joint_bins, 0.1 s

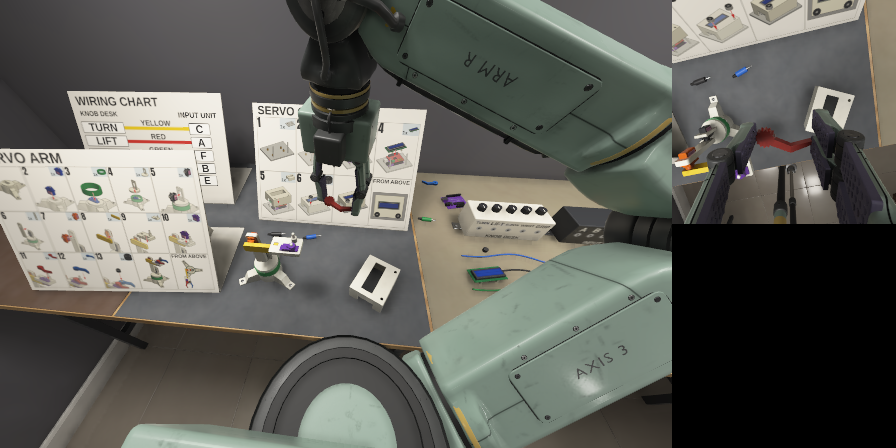R joints 67 114 -45 123 -50 106 84, 518 30 234, 12 0 -99, -22 -98 -2, 50. Torso joints 572. Base. Camera 234 8 480, 66 7 -75, 10 -99 0

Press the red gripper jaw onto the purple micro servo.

121 131 129 131 135 125 128 87 128 128 128 128
